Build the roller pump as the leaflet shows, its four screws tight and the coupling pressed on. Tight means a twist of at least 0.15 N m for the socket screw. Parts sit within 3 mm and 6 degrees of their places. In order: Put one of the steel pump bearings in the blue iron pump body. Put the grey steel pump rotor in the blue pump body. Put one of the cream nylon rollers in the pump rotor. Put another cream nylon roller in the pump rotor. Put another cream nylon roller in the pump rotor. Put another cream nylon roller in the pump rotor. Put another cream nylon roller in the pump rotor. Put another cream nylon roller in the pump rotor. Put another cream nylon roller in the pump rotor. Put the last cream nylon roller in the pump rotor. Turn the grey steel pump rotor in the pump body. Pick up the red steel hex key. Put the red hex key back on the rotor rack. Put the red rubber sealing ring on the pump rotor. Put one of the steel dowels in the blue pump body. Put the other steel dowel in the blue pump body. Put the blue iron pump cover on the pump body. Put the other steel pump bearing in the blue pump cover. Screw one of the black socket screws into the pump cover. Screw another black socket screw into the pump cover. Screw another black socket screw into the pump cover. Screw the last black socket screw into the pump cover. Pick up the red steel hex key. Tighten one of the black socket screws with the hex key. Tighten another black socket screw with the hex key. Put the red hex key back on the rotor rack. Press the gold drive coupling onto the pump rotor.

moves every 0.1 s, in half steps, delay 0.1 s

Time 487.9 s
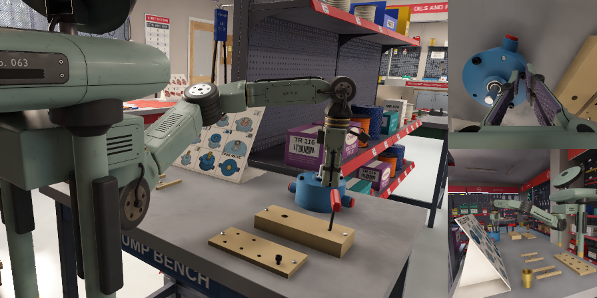C513 R577570485500600501467501406010e487522489

R500500500500514500500
R500500500500532500500e502502501
R501500498500554500500
R501500498500570500500
R501500498500586500500e505514506
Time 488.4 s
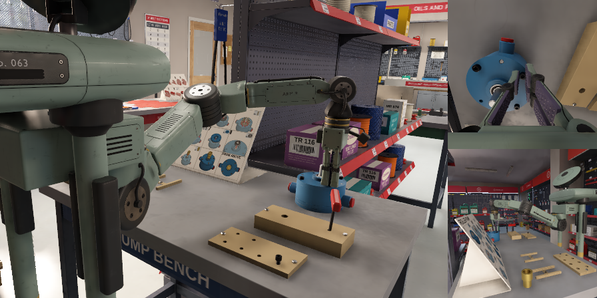C513 R577570485500600500441501420010e488524489

R501498498500596500500
R501498498500604500500e505516506
R500498500500602500500
R501498498500604500500e505514504
R501500498500604500500
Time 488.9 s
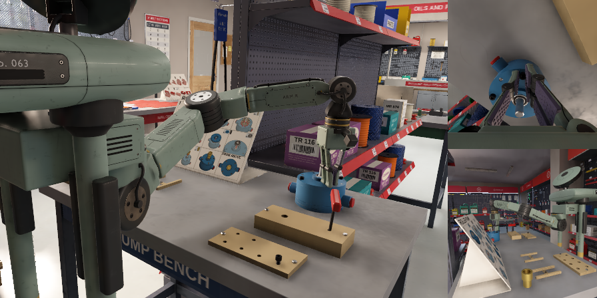C513 R577570485500600500400500497010e489529491

R499500498500602500500
R499500498500604500500e503512505
R499500498500604500500
R499500498500604500500
R499500498502604501500e504512501
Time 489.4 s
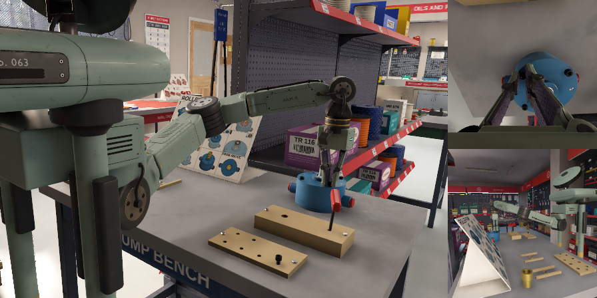C513 R577570485501600500440500580010e490533492

R499500498500602500500
R498500499500604500500e501508502
R498498499500602500500
R498500499500604500500
R498500499500604500500e504510501
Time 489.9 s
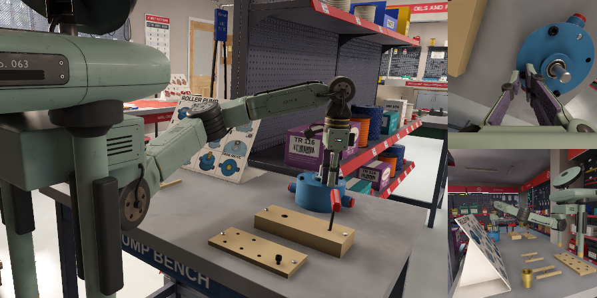C513 R577570485501600500529500596010e490536493

R498500499500604500500
R498500499502602501500e496488499
R498500499502606501500e496482499
R498500499500606500500
R500500500499602502500e504508501
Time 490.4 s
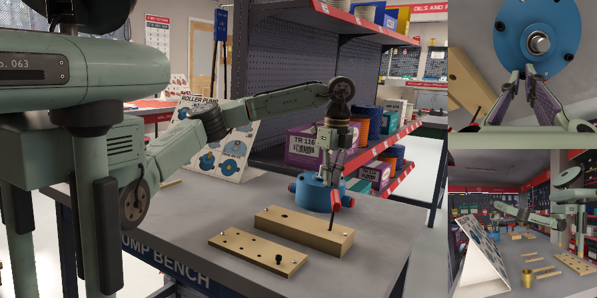C513 R577570484501600500595499530010e490536493

R500500500499602502500
R500500500500602500500e499496498
R500500500500606500500e495486496
R500500500502604501500
R500500500502602501500e501506502
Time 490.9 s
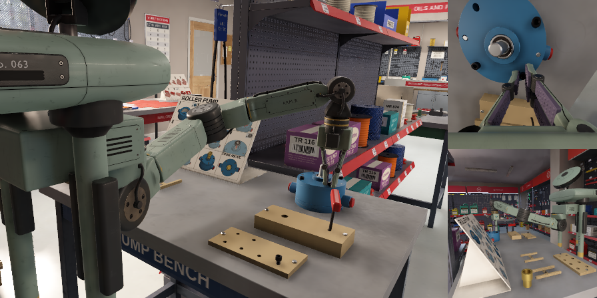C513 R577570484500600500580500440010e490536493

R500500500500594500500
R500500500499582502500
R500500500499562502500e502502499
R500500500500542500500
R498500499500522500500
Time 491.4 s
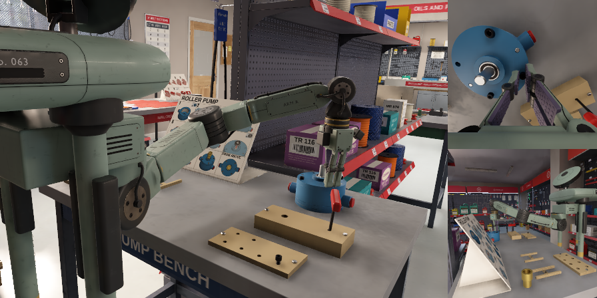C513 R577570484500600500520500402010e491537493

R498500499500508500500
hold
hold
R500500500500498500508
hold
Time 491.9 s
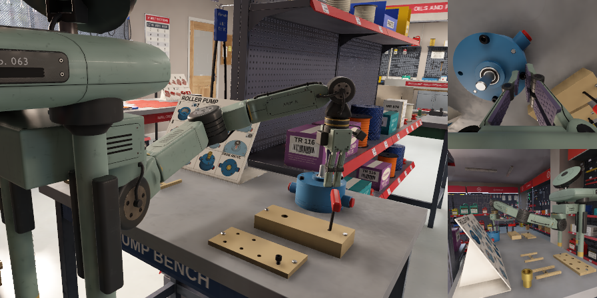C513 R577570484500600500514500401010e491537493

R498498499500498500514
R498498499500500500504
R500500500
hold
R502500501500500500503
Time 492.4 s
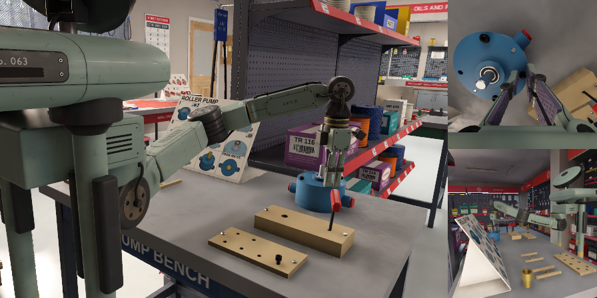C513 R576570484500600500514500401015e491537493

hold
hold
hold
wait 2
R500500500500484500500
R500500500500466500500
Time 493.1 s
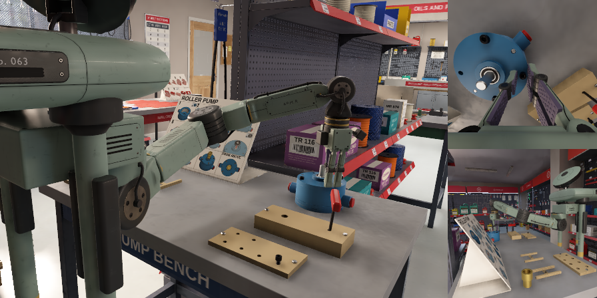C513 R577570484500600500515500401018e491537493

R498500499500448500500
R498500499500432500500e497490497
R498500499500414500500
R500500500500402500500e497486497
R501500498500398500500
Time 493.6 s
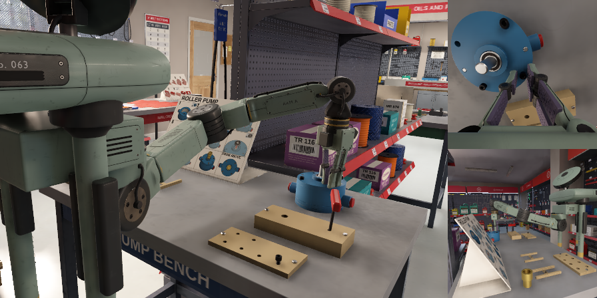C513 R577570484500600500570500428018e490535493

R500500500500398500500e496486499
R500500500498398499500
R500498500498396499500e495484496
R500500500500396500500
R500498500500396500500e495484494
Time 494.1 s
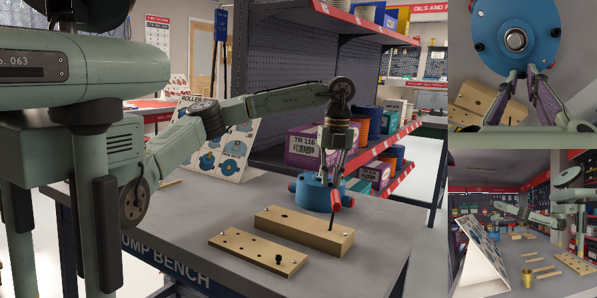C513 R577570484500600500599500515018e489532492

R501500498500398500500
R501500498500396500500e495484494
R501500498500396500500
R500500500500398500500e495482494
R502500501500396500500
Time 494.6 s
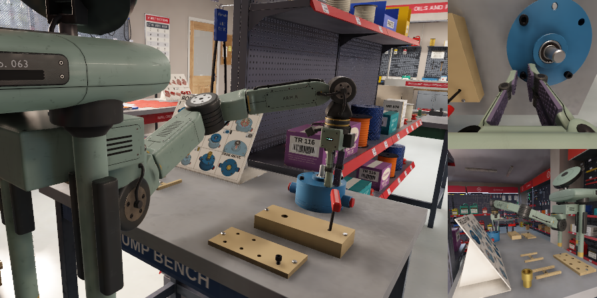C513 R577570484500600500545500589018e488528491

R501500502500396500500e495480494
R502500501499398498500
R500500500500398500500e498500499
R500502500500398500500
R502502501500396500500
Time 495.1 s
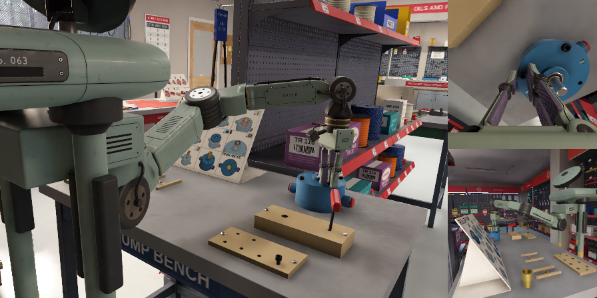C513 R577570485500600500454500589018e488526490

R499498502500394500500
R500498500500396500500e499504502
R500500500501396498500
R499500502500396500500
R499498502498398499500e502504501
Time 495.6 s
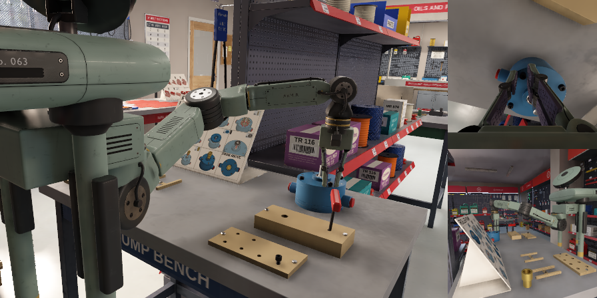C513 R577570485500600501401500513018e488525490

R502500501498396499500
R499502502500396500500
R498500499500400500500e496480493
R498498499500408500500
R500500500500418500500
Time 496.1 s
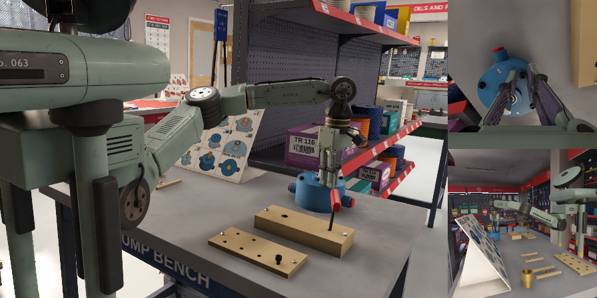C513 R577570485500600500431500427018e487523489

R500502500500440500500
R500500500500458500500e495488494
R500500500500478500500
hold
R500500500
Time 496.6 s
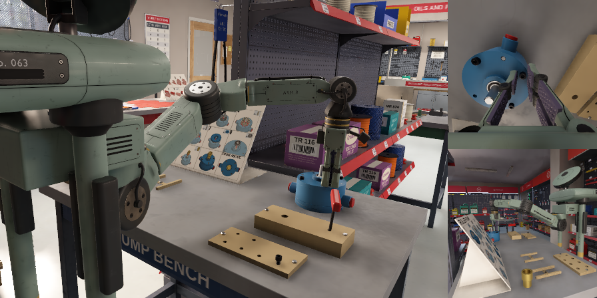C513 R577570484500600500467500406018e487521488

hold
R500500500500500500482
R500500500
hold
hold
hold
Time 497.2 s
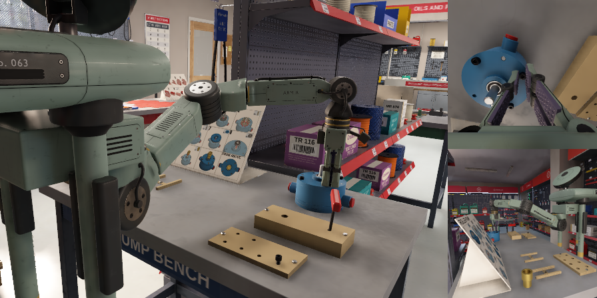C513 R577570484500600500467500406011e487521488

hold
hold
hold
R500500500500514500500
R500498500500532500500
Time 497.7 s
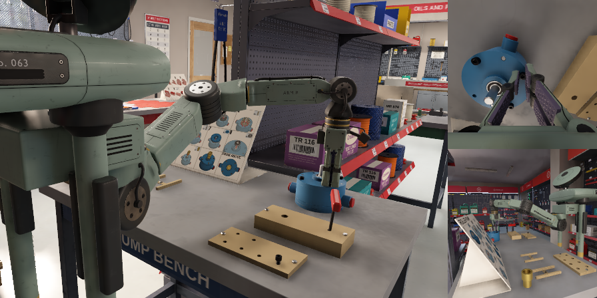C513 R577571485500600500466500406010e487521488

R500498500500554500500
R500498500500570500500e500510506
R500498500500586500500
R500500500500598500500
R500498500500600500500e503516505
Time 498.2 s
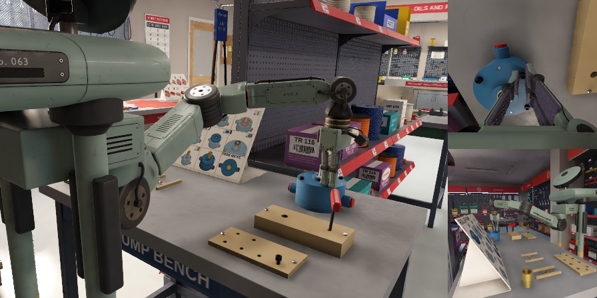C513 R577571485500600500417500444010e488525490

R500498500500602500500
R500498500500604500500e503514505
R500498500500602500500
R500498500500604500500
R500498500500602500500e503514503
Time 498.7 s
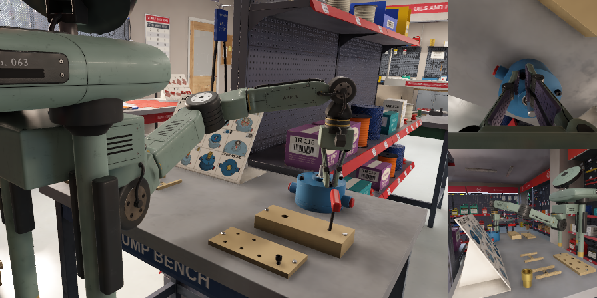C513 R577571485500600500406500534010e489530491

R498498499500604500500
R498498499500606500500e501510502
R498498499500602500500
R498498499500604500500
R500498500500606500500e503510503
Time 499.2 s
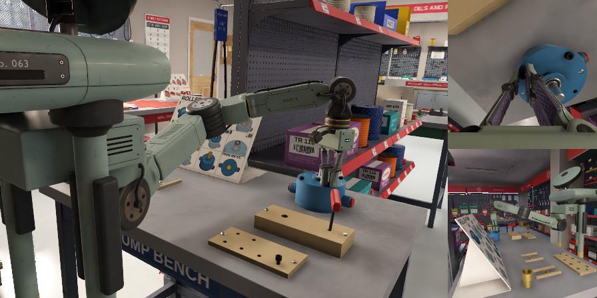C513 R577571485500600500473500596010e490534492

R500498500500604500500
R500498500500602500500
R500498500500602500500e502510501
R500498500501604498500
R500498500501602498500e499506502
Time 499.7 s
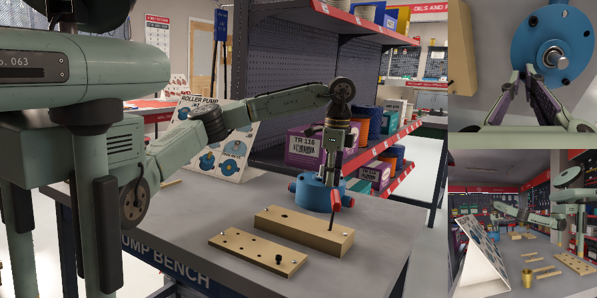C513 R577571485500600500564500577010e491537493

R500500500500602500500e494486498
R500500500502604501500
R500500500502606501500e498498499
R499498502500604500500
R499498502500602500500e502508501
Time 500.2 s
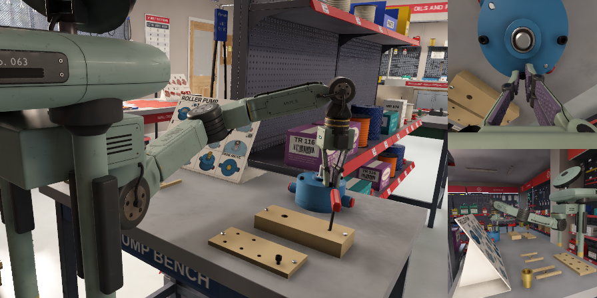C513 R577571484500600500600500493010e491536493

R500498500500602500500e500500500
R500498500500602500500e497486497
R502498501500602500500e499488498
R502498501500594500500
R500498500500580500500
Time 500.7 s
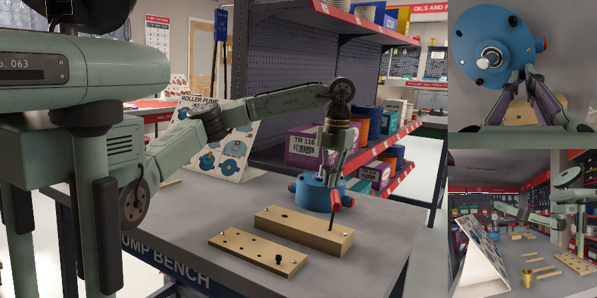C513 R577571484500600500553500415010e490536493

R500498500500562500500e502504501
R500500500500542500500
R500500500500522500500
hold
hold
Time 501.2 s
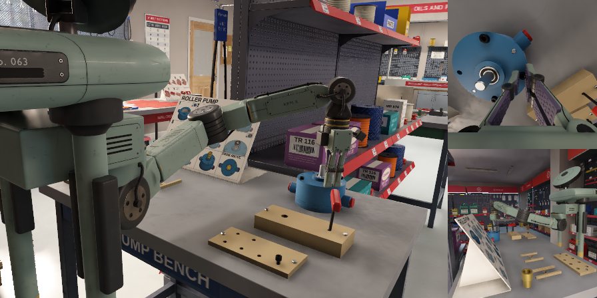C513 R577571484500600500514500401010e491537493

R500500500500500500509
hold
R500498500500500500514
R499498502500500500504
hold
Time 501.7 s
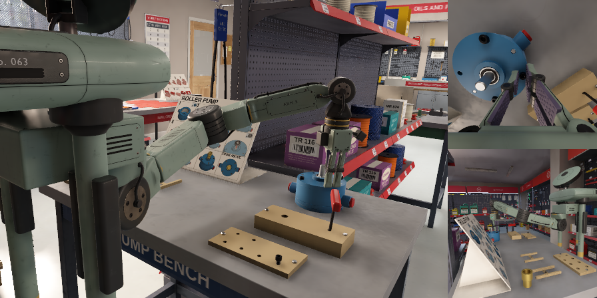C513 R577571485500600500514500401020e491537493

R500500500500500500493
hold
hold
hold
hold
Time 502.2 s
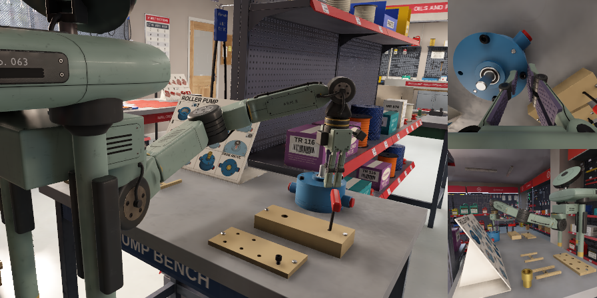C513 R577571485500600500514500401018e491537493

R498500499500484500500
R498500499500466500500
R500498500500448500500e497490497
R500498500500432500500
R500498500500414500500
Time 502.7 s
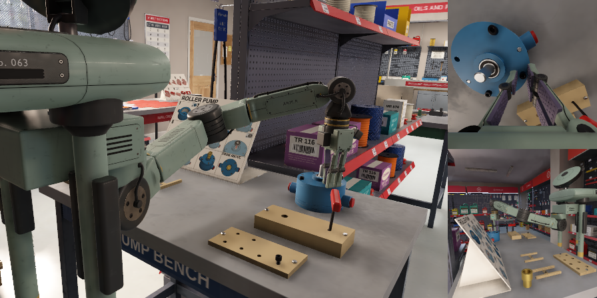C513 R577570484500600500548500412018e490536493

R500500500500400500500e496488499
R500500500500398500500
R499500498500396500500e492484498
R499500498500396500500
R498500499500398500500e493484496
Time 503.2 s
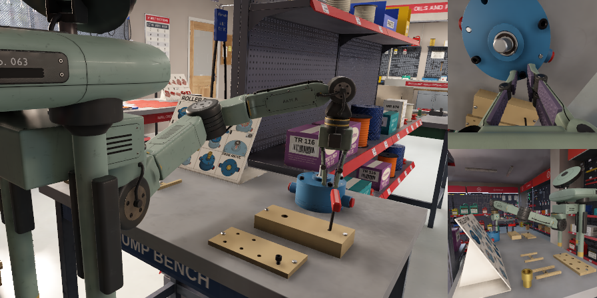C513 R577570484500600500599500486018e489533492

R500500500498396499500
R500500500500396500500e495484496
R501500498500396500500
R500500500500398500500e495482494
R502500501501398498500
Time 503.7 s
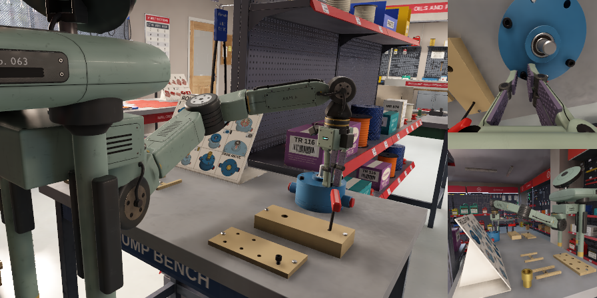C513 R577571484500600500569500573018e488528491

R502498501500396500500e496480493
R502498499500398500500
R502498499500394500500
R500500500498398499500e500504500
R500500500498398499500
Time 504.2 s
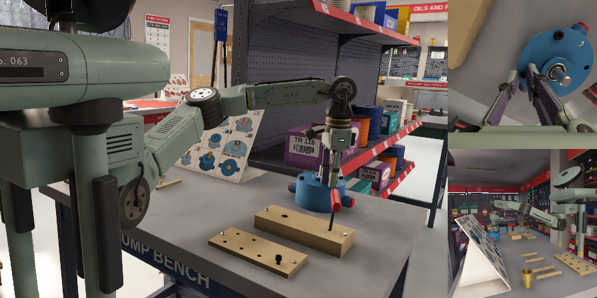C513 R577570484500600500480500598018e488525490

R500500500500396500500
R502498501500398500500e500500500
R499500502500398500500
R499502502500396500500
R500500500500396500500e498498499
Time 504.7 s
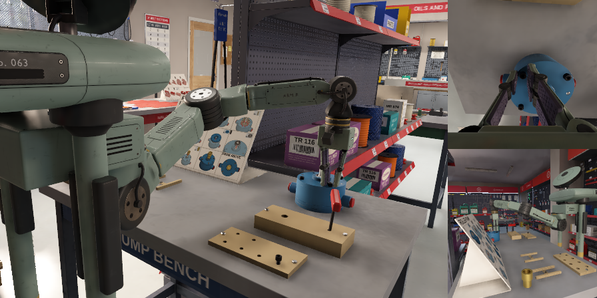C513 R577570485500600500408500540018e488525489

R500498500500398500500
R499500502500396500500
R499500502500398500500e499504502
R500500500500396500500
R500500500500396500500
